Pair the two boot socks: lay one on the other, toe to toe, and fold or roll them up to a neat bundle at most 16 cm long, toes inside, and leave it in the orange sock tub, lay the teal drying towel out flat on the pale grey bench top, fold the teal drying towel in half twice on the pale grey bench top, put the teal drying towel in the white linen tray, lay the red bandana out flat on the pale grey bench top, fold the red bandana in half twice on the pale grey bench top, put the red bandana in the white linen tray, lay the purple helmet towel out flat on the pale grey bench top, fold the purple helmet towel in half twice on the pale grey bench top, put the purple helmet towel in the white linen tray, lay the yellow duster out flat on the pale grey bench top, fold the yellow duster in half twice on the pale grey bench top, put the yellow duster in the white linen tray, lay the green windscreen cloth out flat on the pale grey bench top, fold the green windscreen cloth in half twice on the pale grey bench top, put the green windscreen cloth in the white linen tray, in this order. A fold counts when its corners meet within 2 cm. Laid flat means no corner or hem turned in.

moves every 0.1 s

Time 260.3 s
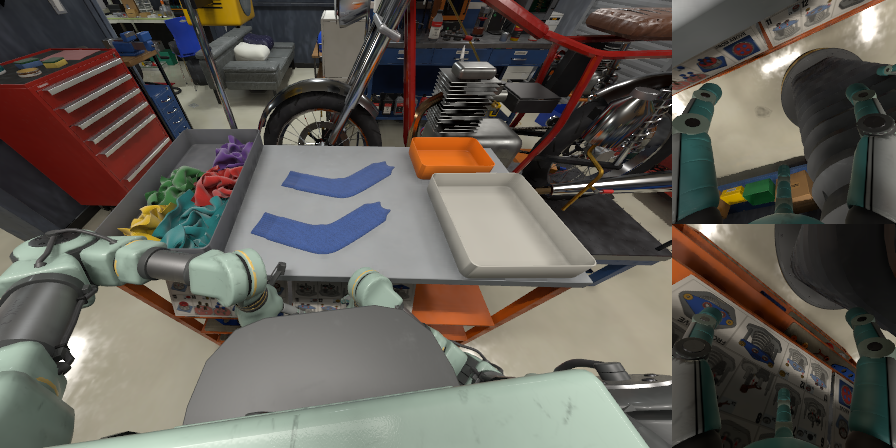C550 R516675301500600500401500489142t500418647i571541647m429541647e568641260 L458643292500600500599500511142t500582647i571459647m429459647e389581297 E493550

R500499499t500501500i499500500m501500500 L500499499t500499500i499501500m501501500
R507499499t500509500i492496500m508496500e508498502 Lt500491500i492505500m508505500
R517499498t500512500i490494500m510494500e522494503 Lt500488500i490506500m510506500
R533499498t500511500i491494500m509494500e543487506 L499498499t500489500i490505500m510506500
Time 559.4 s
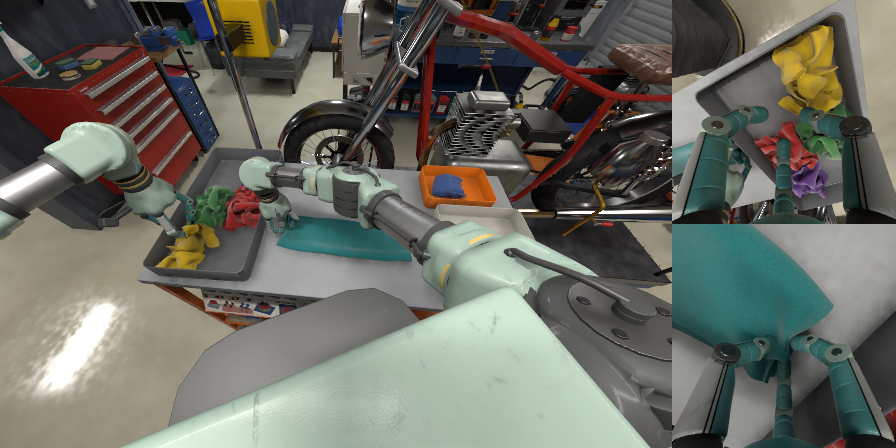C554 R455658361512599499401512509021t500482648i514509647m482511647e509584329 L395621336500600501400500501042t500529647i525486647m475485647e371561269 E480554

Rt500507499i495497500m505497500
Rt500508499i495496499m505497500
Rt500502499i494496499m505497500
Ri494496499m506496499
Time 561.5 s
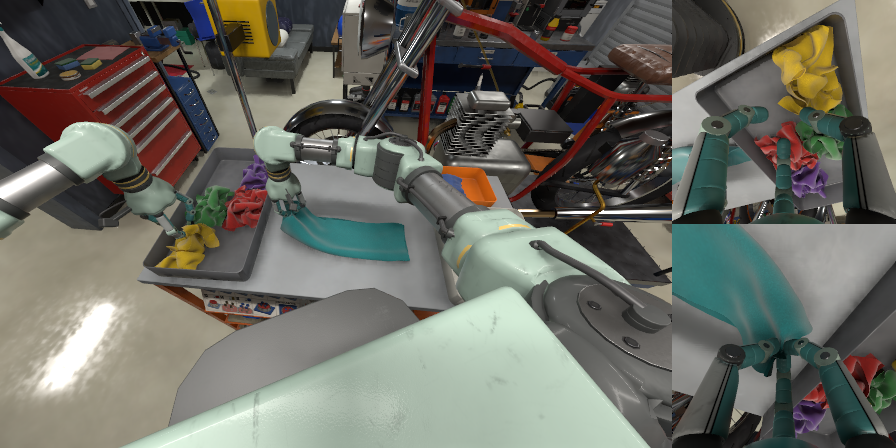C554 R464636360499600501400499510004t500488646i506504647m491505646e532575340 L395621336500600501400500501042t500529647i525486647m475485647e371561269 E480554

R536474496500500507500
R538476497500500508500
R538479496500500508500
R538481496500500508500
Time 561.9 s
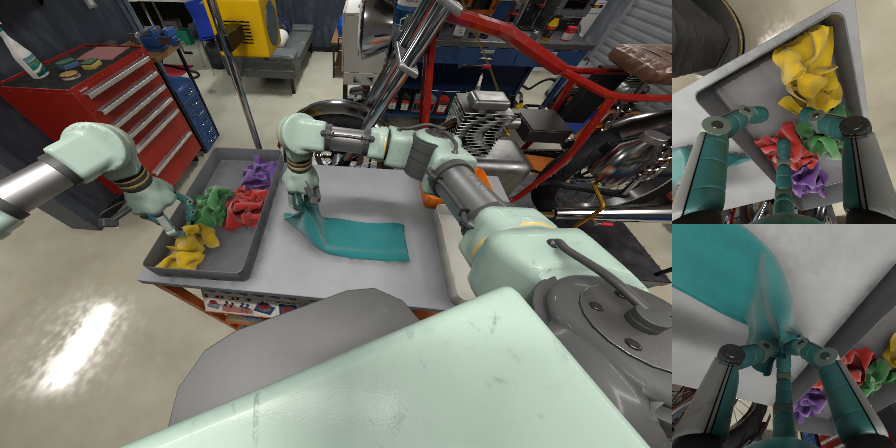C554 R473629360492600501401492510004t500488646i506504647m491505646e549572342 L395621336500600501400500501042t500529647i525486647m475485647e371561269 E480554

R539483495500500508500
R540484495501500508500
R541486495501500508500
R541488495501500507500
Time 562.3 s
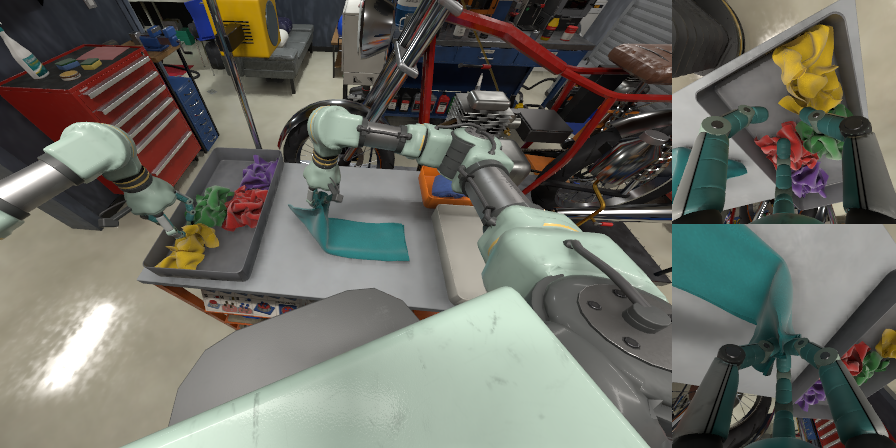C554 R487623358482598502402481509004t500488646i506504647m491505647e566571340 L395621336500600501400500501042t500529647i525486647m475485647e371561269 E480554

R542490495500500508500
R542493495500500508500
R543496495500500508500
R542500494501500508500
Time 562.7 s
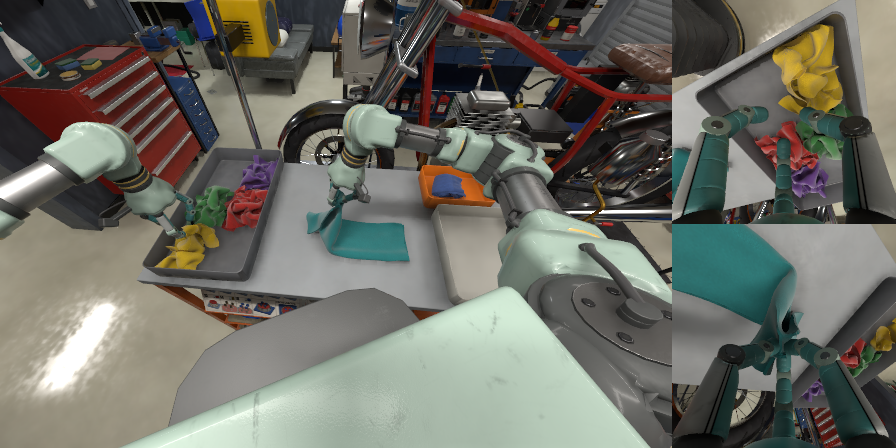C554 R500621357473596503404473509004t500488646i506504647m491505647e583572335 L395621336500600501400500501042t500529647i525486647m475485647e371561269 E480554

R541504494501500508500
R540508494501500508500
R539510495500500508500
R539512495500500508500
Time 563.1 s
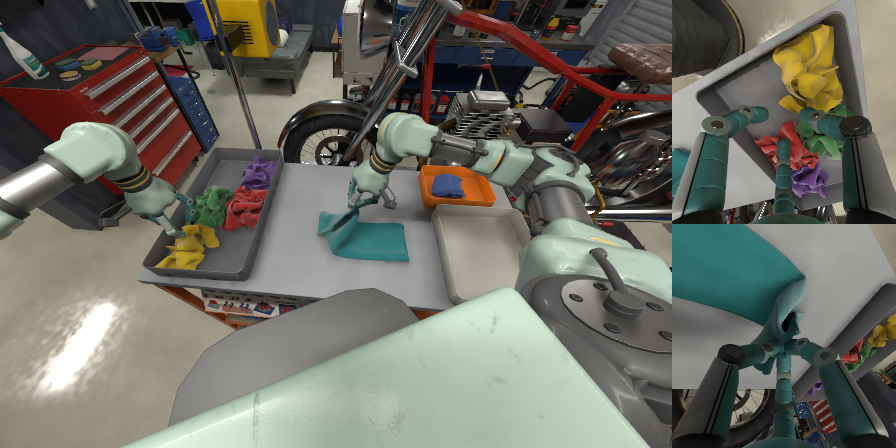C554 R513623355464593504407464509004t500488646i506504647m491505647e598574326 L395621336500600501400500501042t500529647i525486647m475485647e370561269 E480554

R540514495501500508500
R539516495501500508500
R539517495501500508500
R537519495501500508500
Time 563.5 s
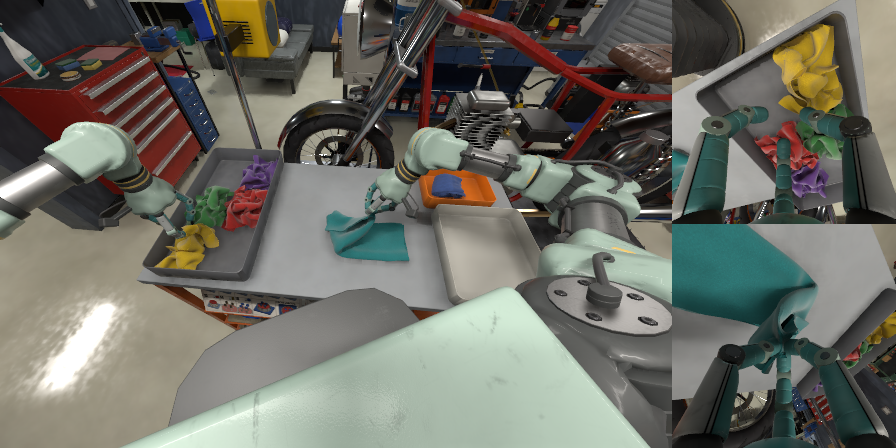C554 R524628354457590504410457509004t500488646i506504647m491505647e611574315 L395621336500600501400500501042t500529647i525486647m475485647e370561269 E480554

R535521495501500507500
R533524496501500506500
R531526496501500506500
R527525496501500506500
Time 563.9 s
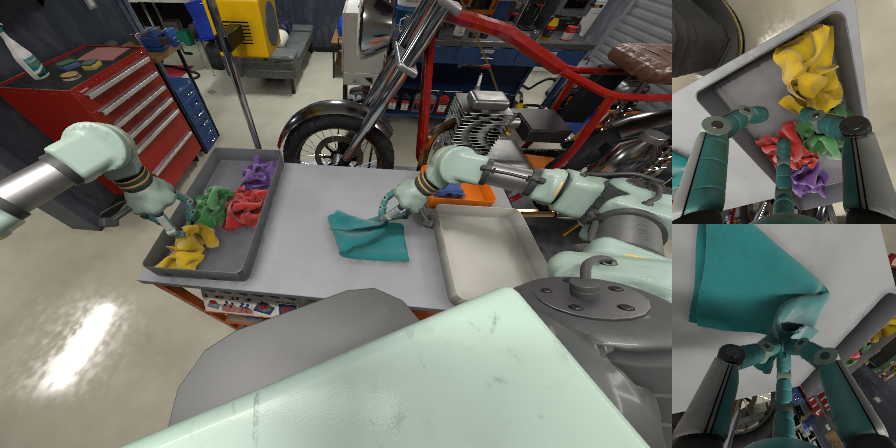C554 R535635353450587505414450509004t500488646i506504647m491505647e619573306 L395621337500600501400500501042t500529647i525486647m475485647e370561269 E480554

R521520497
R514514497501500503500
hold
hold
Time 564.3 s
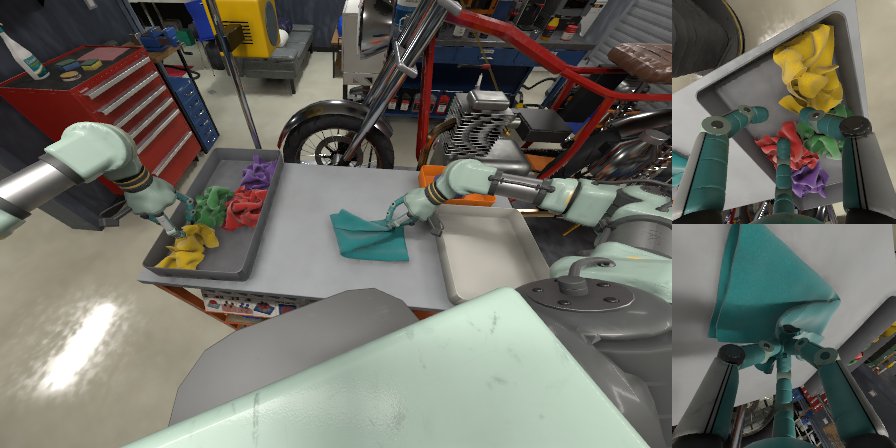C554 R542642353446584506417445508004t500488646i506504647m491505646e621572302 L395621337500600501400500501042t500529647i525486647m475485647e370561269 E480554

hold
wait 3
R499498498
R498498498
hold
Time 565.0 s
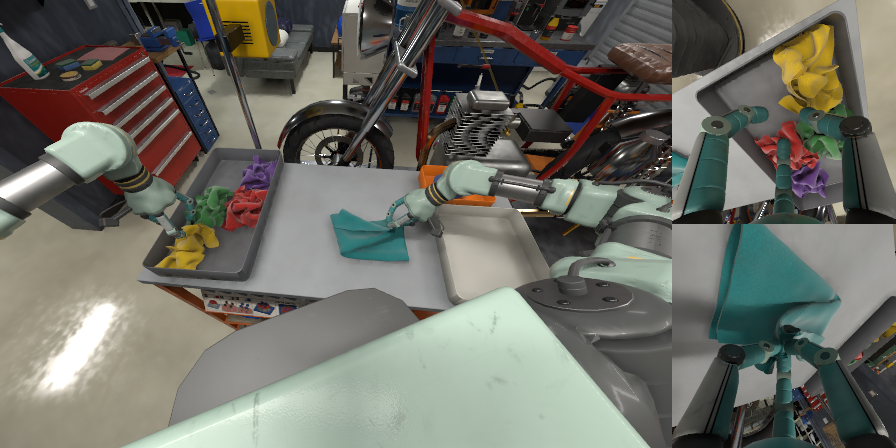C554 R542642352446584506417445508004t500488646i506504647m491505646e621572302 L395621337500600501400500501042t500529647i525486647m475485647e370561269 E480554

R498499498
hold
hold
hold
L511499501500499499500t500504500i503498500m496498500
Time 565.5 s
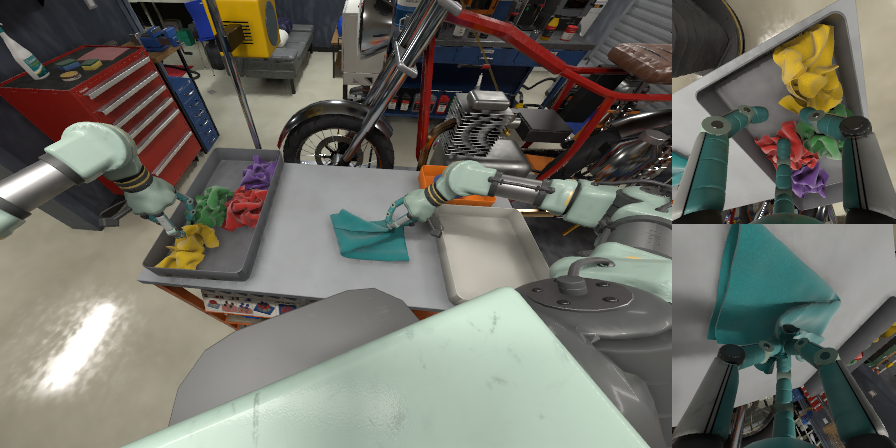C554 R541642352446584506417445508004t500488646i506504647m491505646e621572302 L395621337500600501400500501042t500529647i525486647m475485647e370561269 E480554

L523500503501497498500t500507500i506496500m493497500
L540502506502495497500m494497500
L551504508502493496500
L560505508502493495500
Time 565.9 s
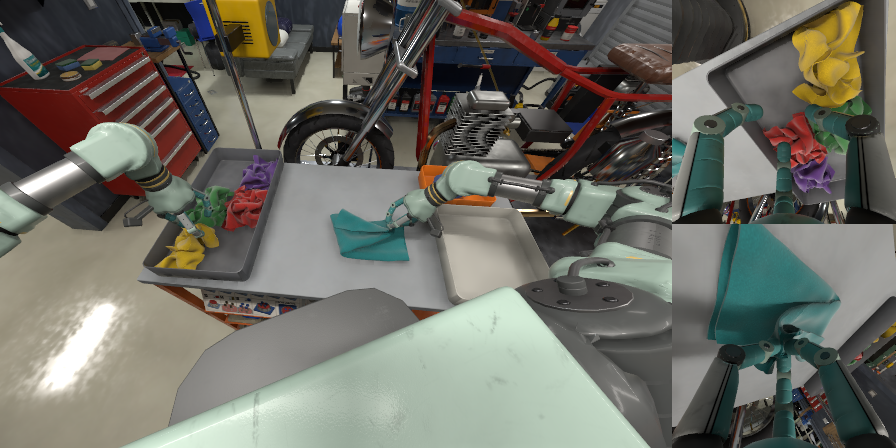C554 R541642352446584506417445508004t500488646i506504647m491505646e621572302 L407622339503600502400503496056t500536647i531482647m469482647e373562273 E480554

L562505509502492495500
L563505509502492495500
L563506509502492495500
L563507509502492495500
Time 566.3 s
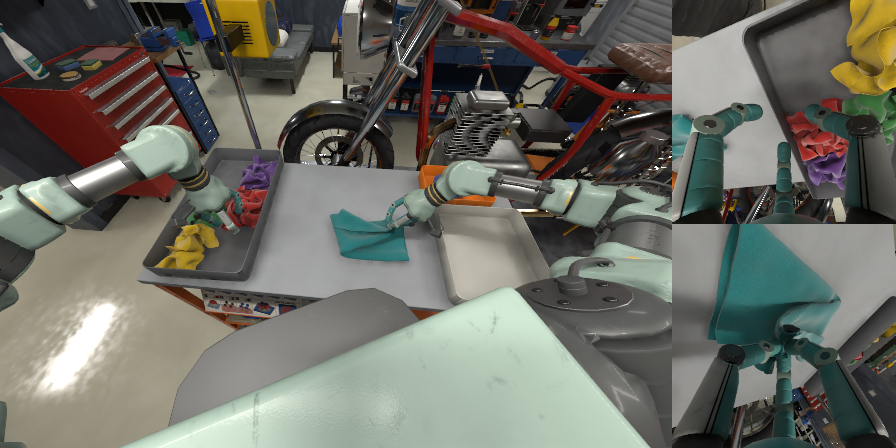C554 R541642352446584506417445508004t500488646i506504647m491505646e621572302 L428624342508600505401509487056t500536647i531482647m469482647e380563281 E480554

L562508510503492495500
L562509510503492494500
L562509510503491494500
L562510511502491494500
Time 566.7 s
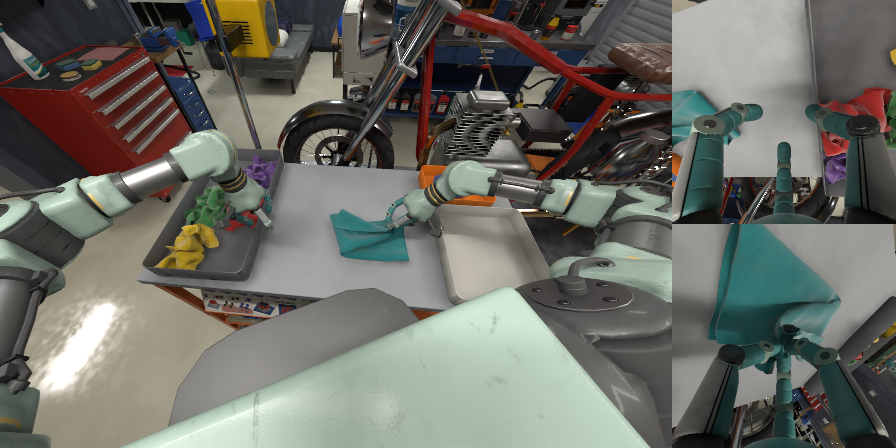C554 R541642352446584506417445508004t500488646i506504647m491505646e621572302 L448627346513599508404515478056t500536647i531482647m469482647e390566289 E480554

L561511512502490493500
L560514512502489492500
L558516513502488492500
L557517513502488492500
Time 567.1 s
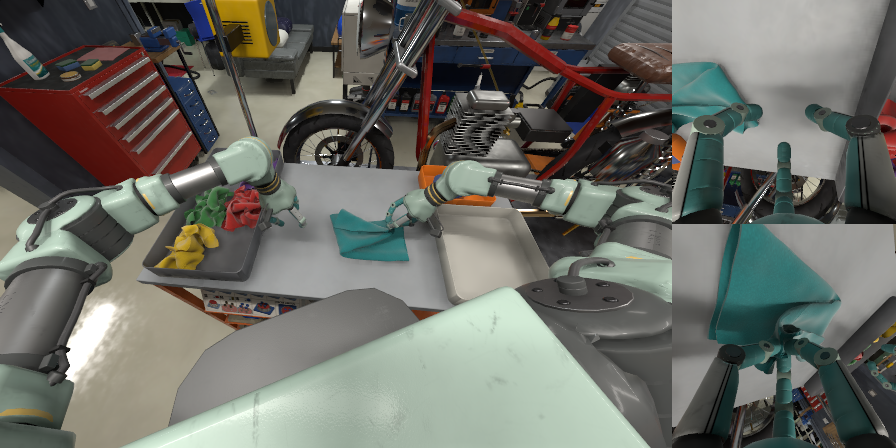C554 R541642352446584506417445508004t500488646i506504647m491505646e621572302 L468632351520597512409523466056t500536647i531482647m469482647e402571295 E480554

L556519514501488492500
L556521513502488492500
L555522512502489492500
L547520510502490493500
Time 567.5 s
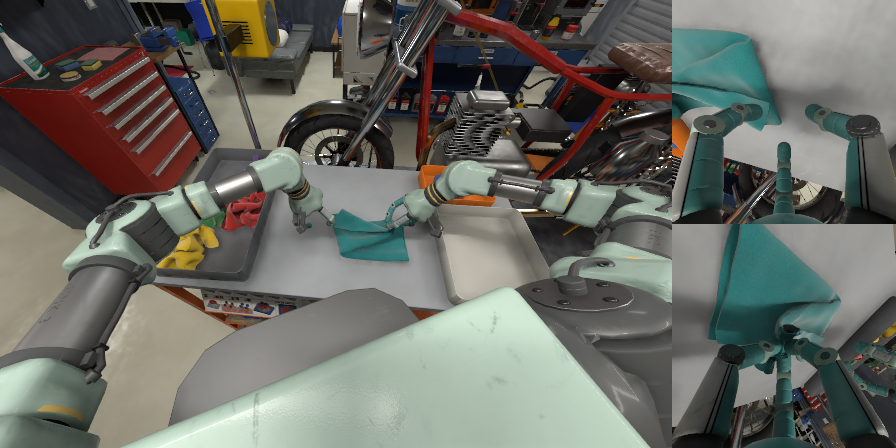C554 R541642352446584506417445508004t500488646i506504647m491505646e621572302 L484639355526595515415530456056t500536647i531482647m469482647e416578299 E480554

L536515507501493495500
L521509504501495497500
hold
hold
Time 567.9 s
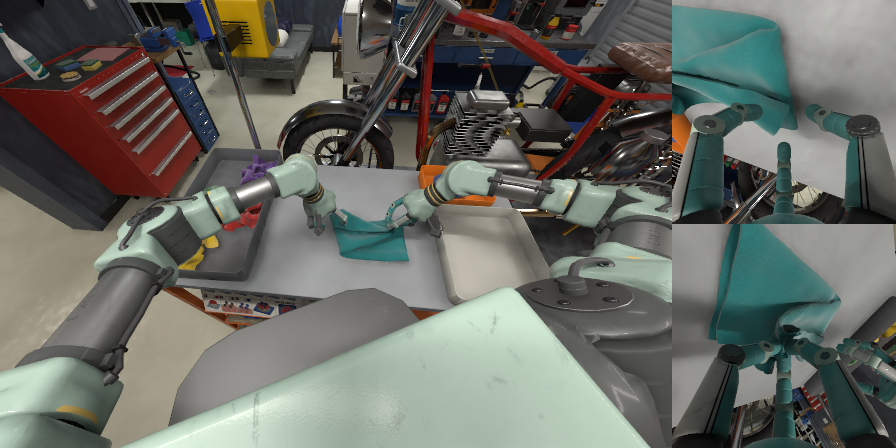C554 R541642352446584506417445508004t500488646i506504647m491505646e621572302 L494643358529594518420534451056t500536647i531482647m469482647e423582300 E480554

hold
hold
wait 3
L498499498
hold
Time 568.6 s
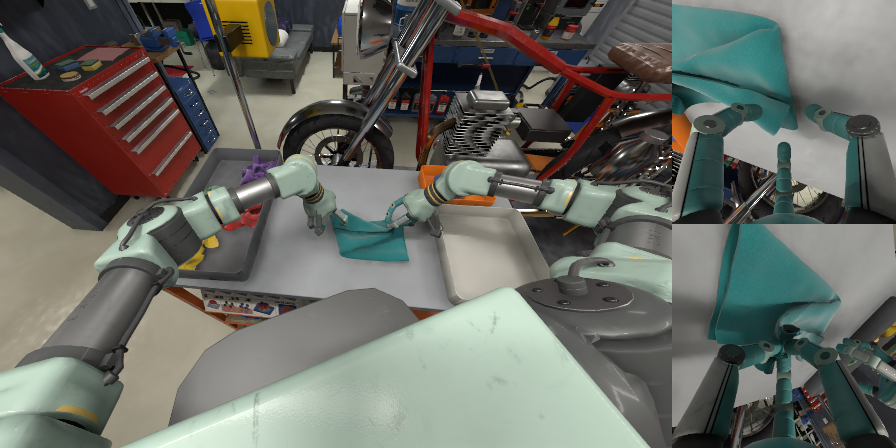C554 R541642352446584506417445508004t500488646i506504647m491505646e621572302 L494643358529594518420534451056t500536647i531482647m469482647e423582300 E480554

hold
L498498498
hold
hold
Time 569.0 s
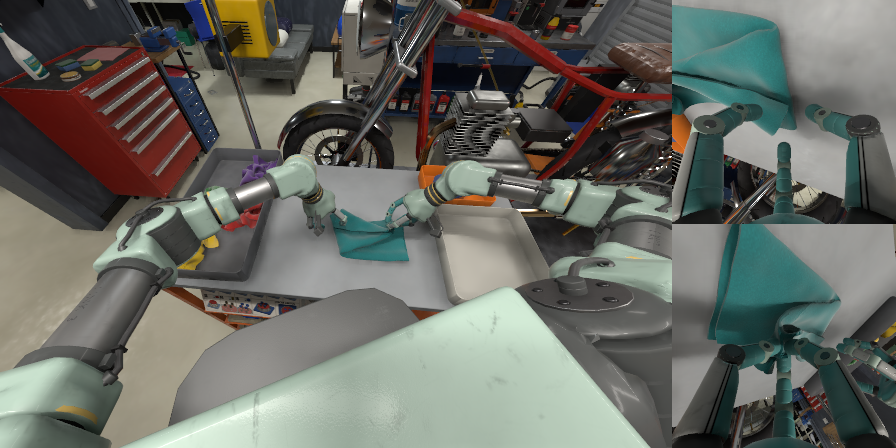C554 R541642352446584506417445508004t500488646i506504647m491505646e621572302 L493643357529594518420534451056t500536647i531482647m469482647e423582300 E480554

hold
L504501501499500502500t500495500i496503500m505503500
L508504503498500504500
L514509506496500507500t500495500i496503500
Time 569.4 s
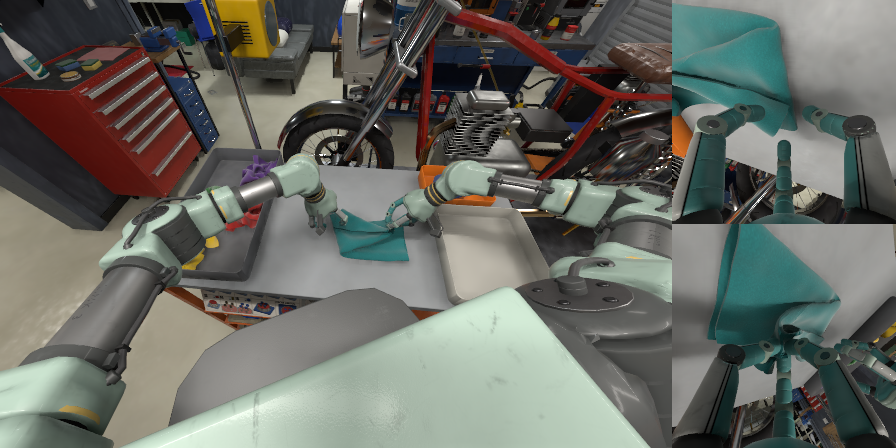C554 R541642352446584506417445508004t500488646i506504647m491505646e621572302 L495644358526595517419531450048t500532647i528484647m473484647e425582301 E480554

L516513507494500509500t500497499i496502499m504502499
L514518506494500510500t500492498i490506497m510506497
L509522503494500509500t500499500i499500500m500499500
L504520501t500502501m498499501
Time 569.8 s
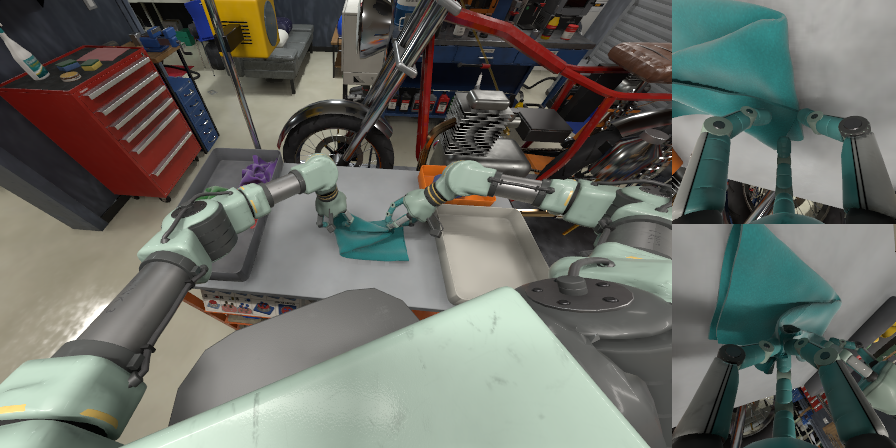C554 R541642352446584506417445508004t500488646i506504647m491505646e620572302 L499651360516598510416519449037t500527646i523487645m478487646e439581303 E480554

L501516499
L499508499500500501500
hold
L499500498
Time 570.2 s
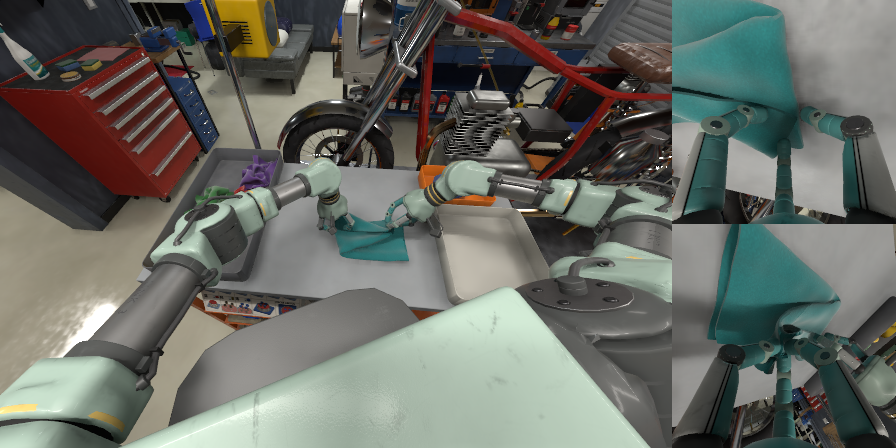C554 R541642352446584506417445508004t500488646i506504647m491505646e621572302 L499654361515598509416518449044t500530647i526485646m474485647e444583302 E480554

hold
hold
hold
Lt500496500i497502500m504502500
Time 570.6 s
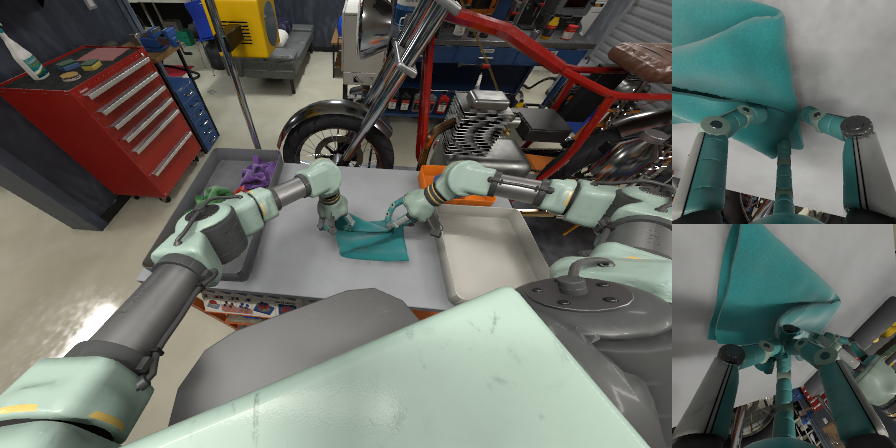C554 R541642352446584506417445508004t500488646i506504647m491505646e621572302 L499654360515598509416518449044t500530647i526485646m474485647e444583302 E480554

Lt500495500i496502500m505503500
Lt500495500i496502500
Lt500495500i496502500m505503500
Lt500495500i496502500m505503500
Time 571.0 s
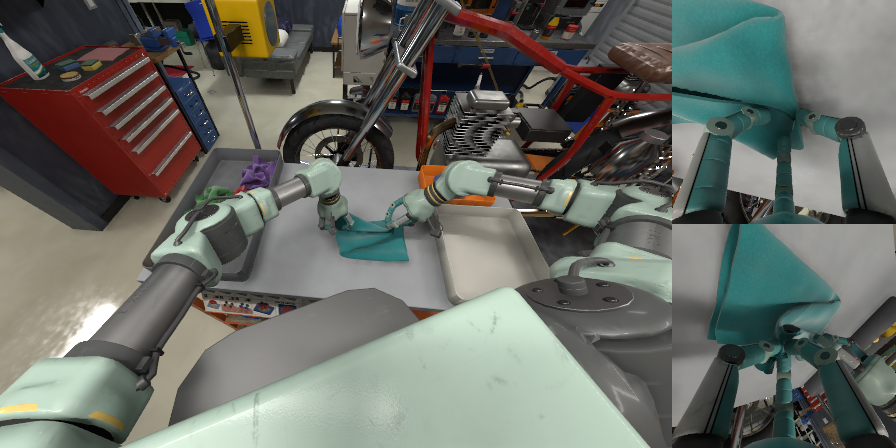C554 R541642352446584506417445508004t500488646i506504647m491505646e621572302 L499654360515598509416518449032t500524647i521487646m480489647e444583302 E480554

Lt500495500i496502500m505503500
Lt500495500i496503500m505503500
Lt500495500i496503500m505503500
Lt500495500i496503500m505503500
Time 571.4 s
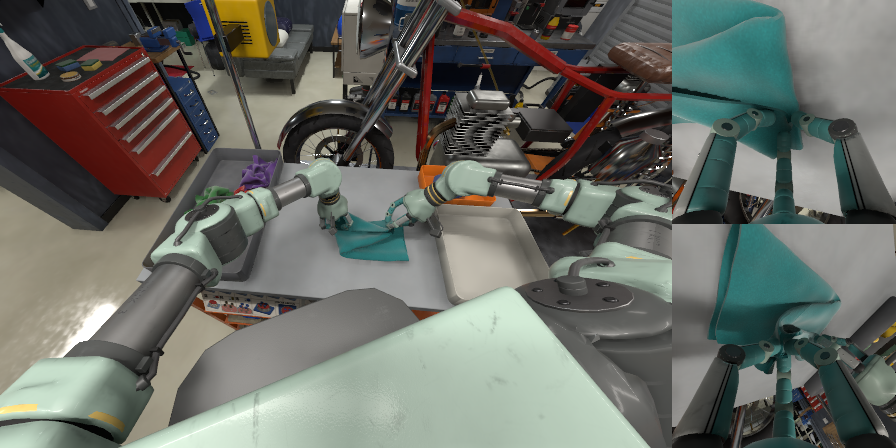C554 R541642352446584506417445508004t500488646i506504647m491505646e621572302 L499654361515598509416518449020t500518647i517490647m486492647e444583302 E480554

Lt500495500i496502500m505503500
Lt500495500i496502500m505503500
Lt500495500i496502500m506503499
Lt500495500i496503500m506503499
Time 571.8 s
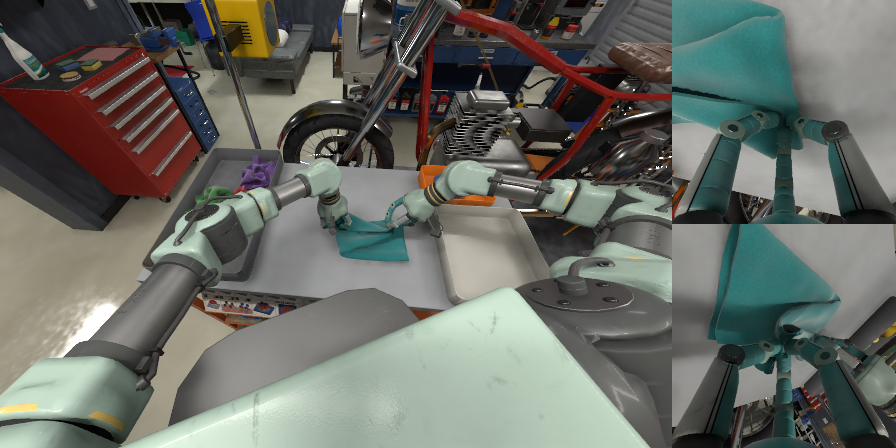C554 R541642352446584506417445508004t500488646i506504647m491505646e621572302 L499654361515598509416518449008t500512647i513493647m492495647e444583302 E480554

Lt500495500i496503500m505503500
Lt500495500i495503500m505503500
Lt500494499i495502500m506504499
Lt500493499i495503500m507505499
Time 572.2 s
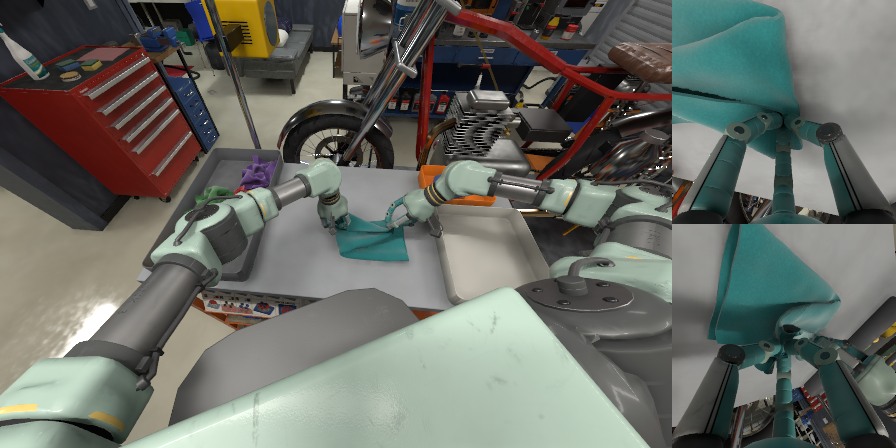C554 R541642352446584506417445508004t500488646i506504647m491505646e621572302 L499654361515598509416518449003t500509648i510495648m493495649e444583302 E480554

L499497498t500497498i494503499m503503498
L499492498t500497498i492504498
L499487498t500494497i494503497m507506496
L499480498t500486494i485508491m518511490
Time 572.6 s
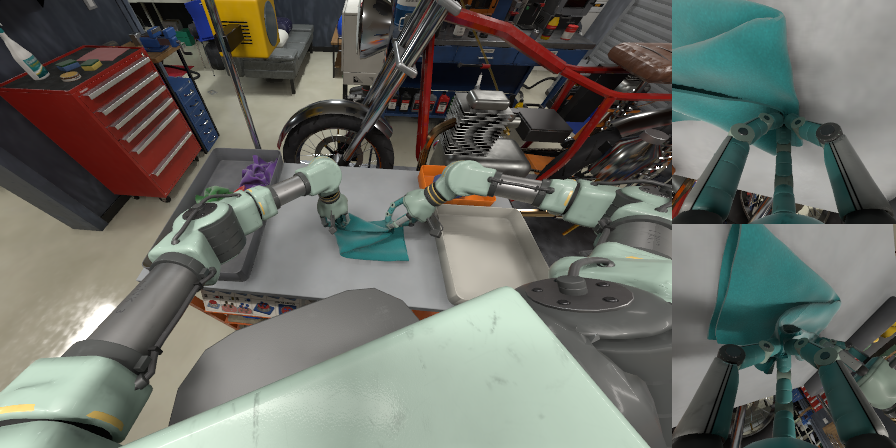C554 R541642352446584506417445508004t500488646i506504647m491505646e621572302 L499652360515598509416518449002t500509648i509496649m493496649e443582302 E480554

L499477498t500479489i477513483m526515482
L499473498t500475485i472515478m530518476
L499474498
L499478498
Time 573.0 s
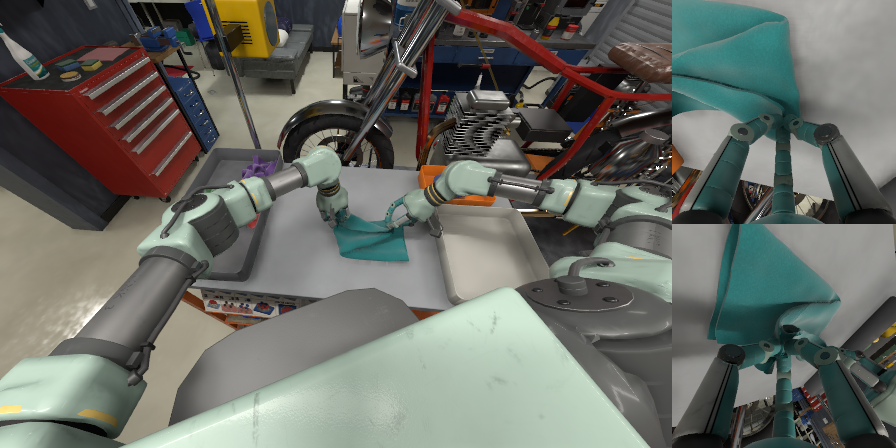C554 R541642352446584506417445508004t500488646i506504647m491505646e621572302 L499644360515598509416518449000t500507648i508496648m495496649e441578304 E480554

L499483498t500477486
hold
hold
hold
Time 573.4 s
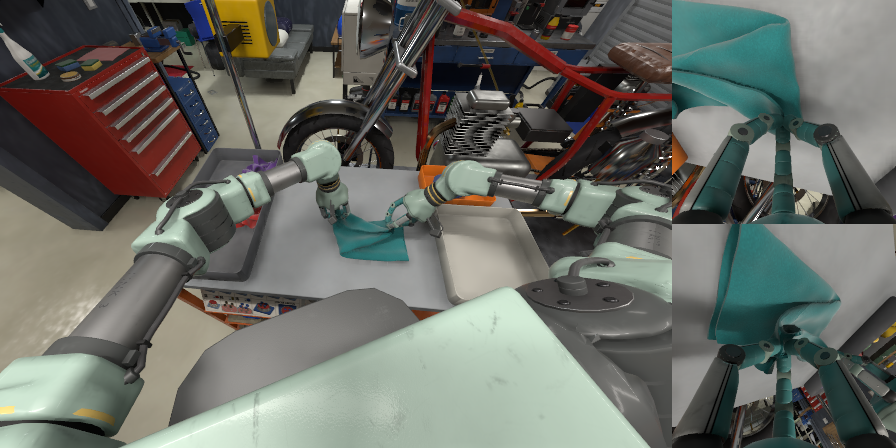C554 R541642352446584506417445508004t500488646i506504647m491505646e621572302 L499642360515598509416518449000t500507648i508496648m495496649e440576304 E480554

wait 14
Rt500524484i468482470m531482472
Rt500504494i490494489m511494489
Rt500480500i519511499m484509499
Rt500471501i529517500m473515500
Rt500469503i533519502m469517502
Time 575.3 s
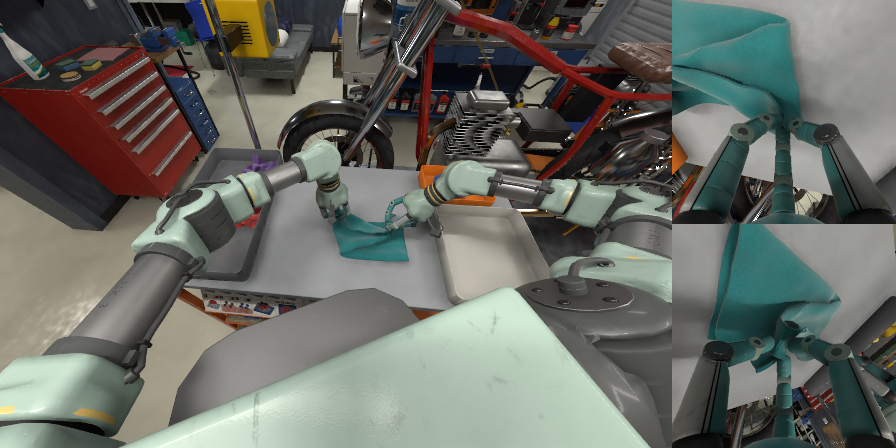C554 R541642352446584506417445508031t500473645i518510645m481511645e621572302 L499642360515598509416518449000t500507648i508496648m495496649e440576304 E480554

Rt500484501i520511501m481511501
Rt500496500i507504500m494504500
Rt500502500
Ri499499500
hold
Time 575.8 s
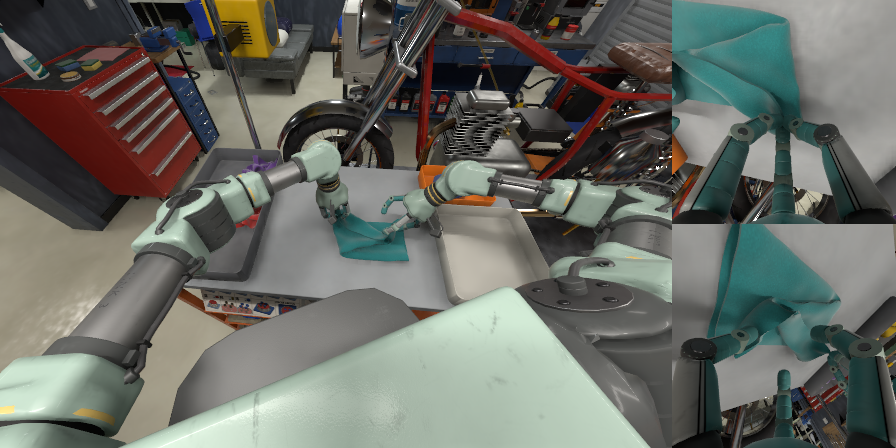C554 R541642352446584506417445508067t500459647i536521646m464521646e621572302 L499642360515598509416518449000t500507648i508496649m495496649e440576304 E480554

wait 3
R504493499499501499500 L499494498
R510488498498502498500 L499489498
R517479498497504497500 L497482498
R521473496496506497500 L495476498
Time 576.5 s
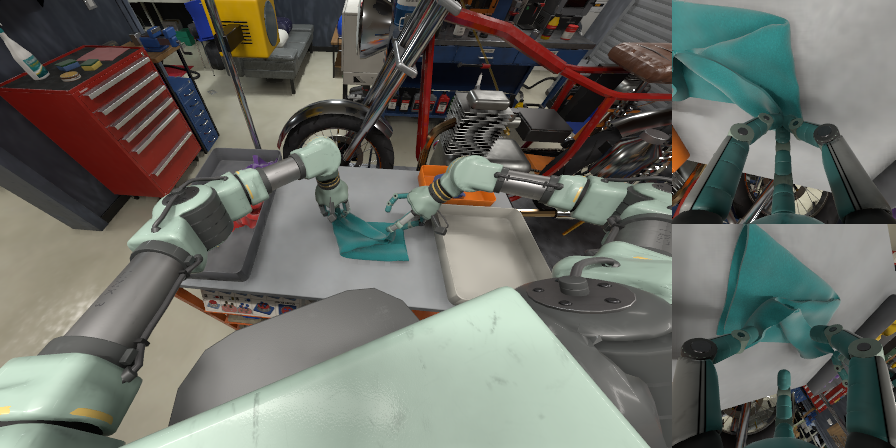C554 R544639352447585505416447512067t500459647i536521646m464521646e622570301 L498638360515598509416518449000t500507648i508496649m495496649e439575305 E480554

R517467495495509498500 L491470498503502499500
R511464494494512500500 L488465497505503499500
R503463493494513502500 L483463497507504498500
R499465493494514504500 L480464497508504498500
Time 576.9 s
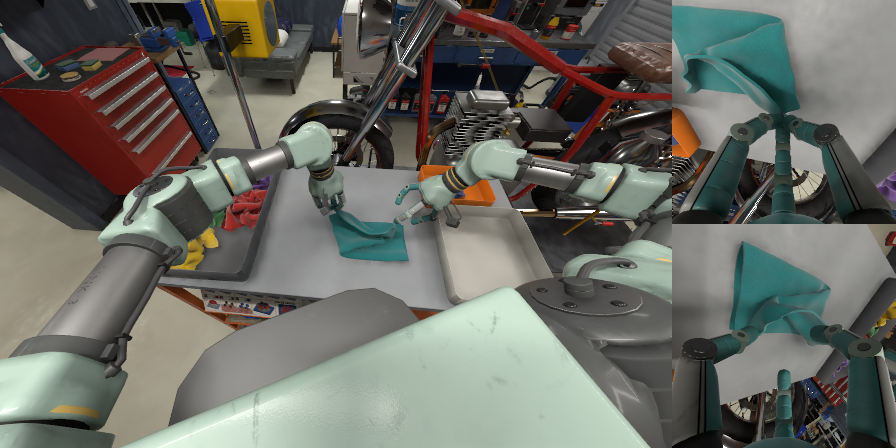C554 R548628351448585507418448526067t500459647i536521646m464521646e625562297 L494628360516598514415521452000t500507648i508496649m495496649e432570305 E480554

R496467494494513505500 L476465497508505498500
R494470494494513505500 L475466498508505498500
R492472495495512504500 L473466498508504498500
R490474495495511504500 L474468498507504498500
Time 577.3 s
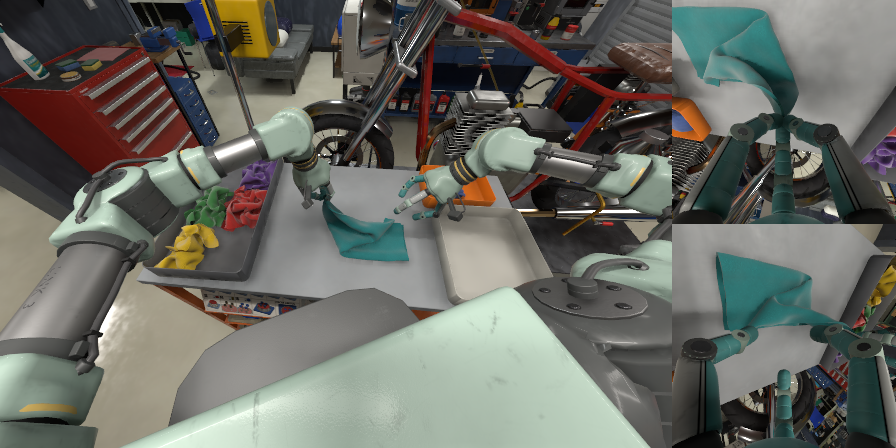C554 R546618349445583509426446540067t500459647i536521646m464521646e627558295 L487617360520595522413527459000t500507648i508496649m495496649e421565304 E480554

R489478495496509503500 L477473499506503498500
R490484495497507502500 L482480499504503498500
R493490497 L488488499
R496495498
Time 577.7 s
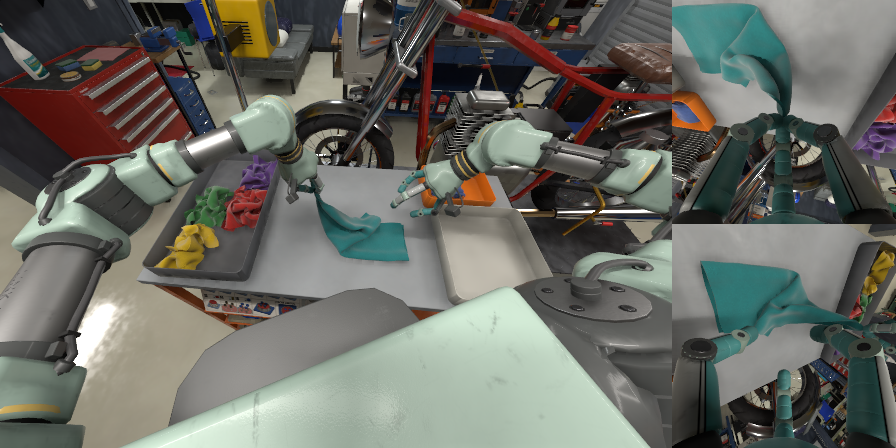C554 R544614348444582511430446548067t500459647i536521646m464521646e628557295 L482611361522594526413531463000t500507648i508496649m495496649e413562302 E480554

hold
R499498498500500501500 L500498498
hold
hold
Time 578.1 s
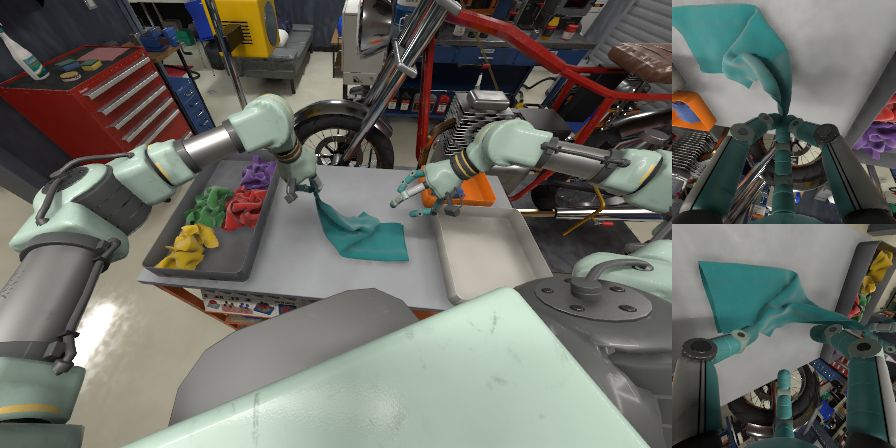C554 R543613348443582511431446548067t500459647i536521646m464521646e627557294 L481611361522594526412531463000t500507648i508496649m495496649e412562302 E480554

hold
R499499499 B500500498
B500500490
B500500475
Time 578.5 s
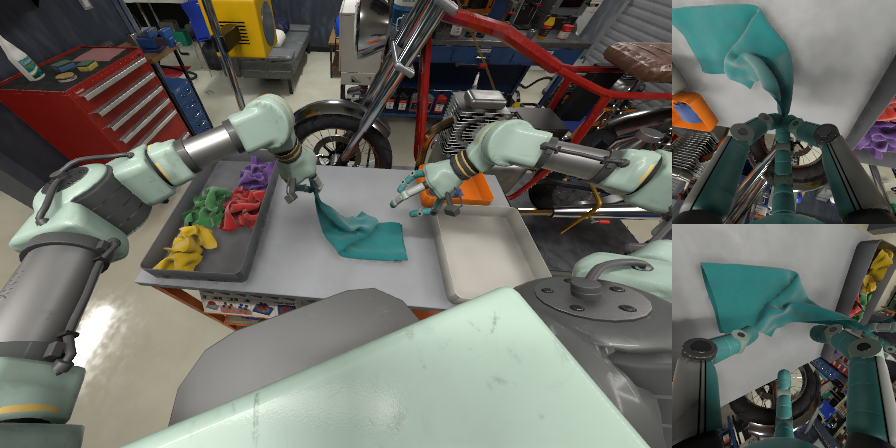C554 R543613348443582510431446548067t500459647i536521646m464521646e627557296 L481611361522594526412531463000t500507648i508495649m495496649e412562301 E480554

B500500458
B500500444
B500500434
B500500427
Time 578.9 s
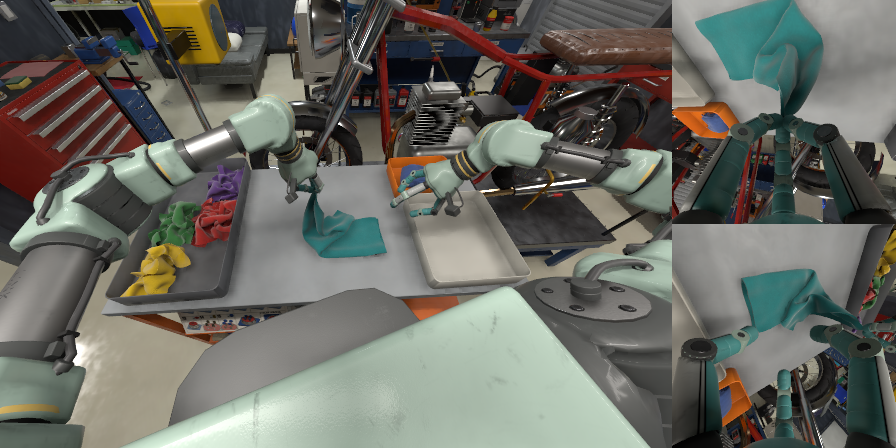C554 R543613348443582510431446548067t500459647i536521646m464521646e626557298 L482611360522594526412531463000t500507648i508495649m495496649e411562299 E480554

B500500425
B500500427
B500500433
B500500442
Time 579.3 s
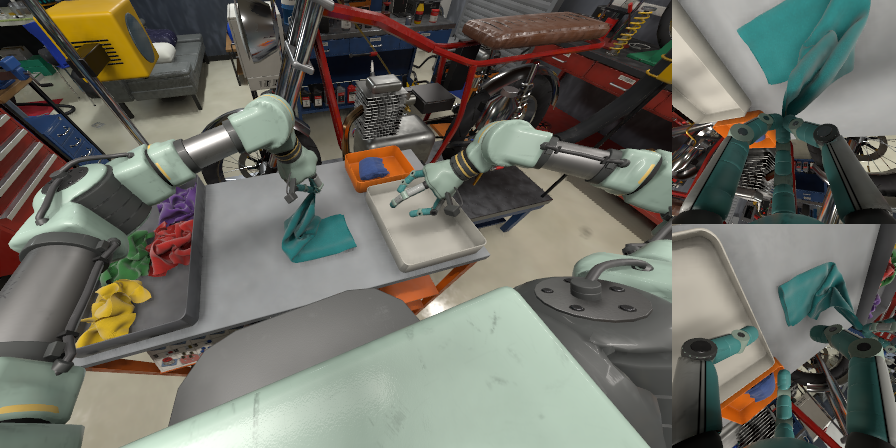C554 R543613348443582511431446548067t500459647i536521646m464521646e626557297 L481611361522594526412531463000t500507648i508495648m495496649e411562300 E480554

B500500456
B500500472
B500500488
hold
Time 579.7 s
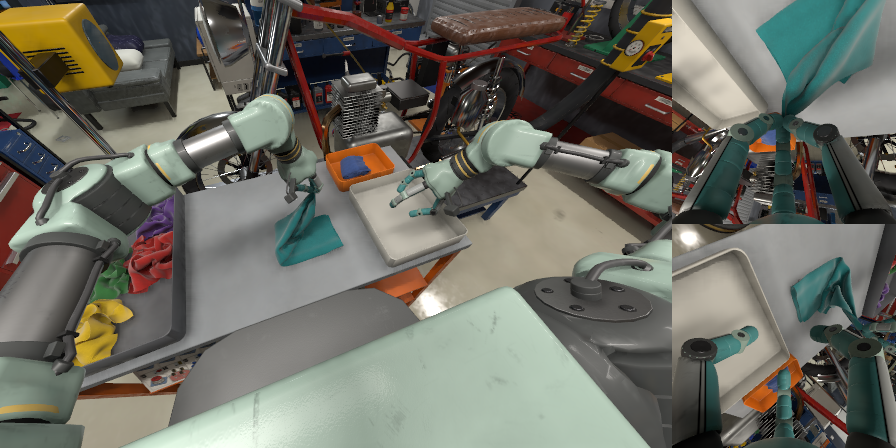C554 R543613349443581511431446548067t500459647i536521646m464521646e627557295 L481611361522594526412531463000t500507648i508495648m495496649e412562302 E480554

hold
hold
hold
hold
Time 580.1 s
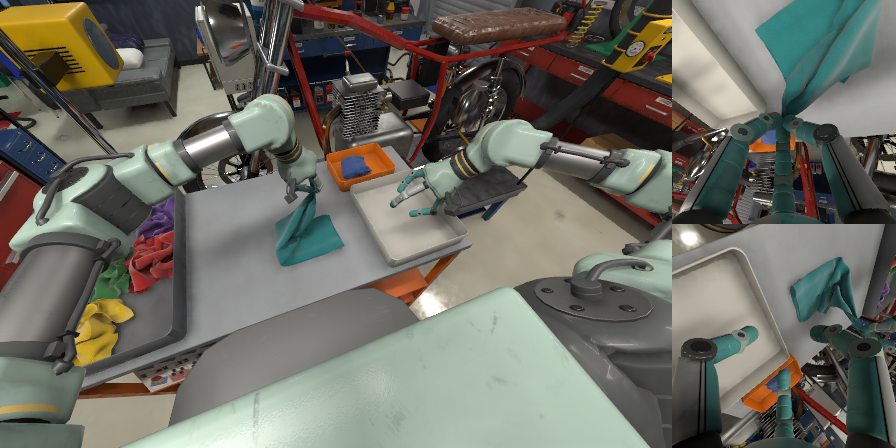C554 R543613348443582511431446548067t500459647i536521646m464521646e628557295 L481611361522594526412531463000t500507648i508495648m495496649e413562302 E480554

hold
E512499
E537496
E564493
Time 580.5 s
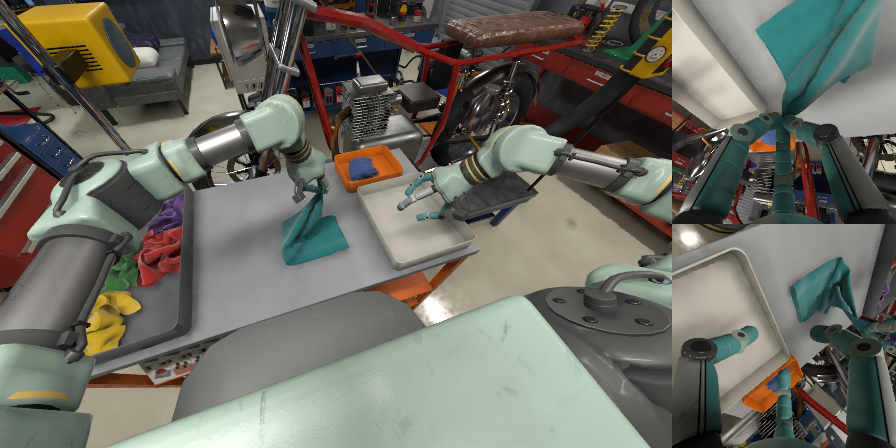C554 R551614345444582514434446553067t500459647i536521646m464521646e632557285 L490611361524594524410531469000t500507648i508495648m495496649e418562307 E484554

E578492
E569493
hold
hold
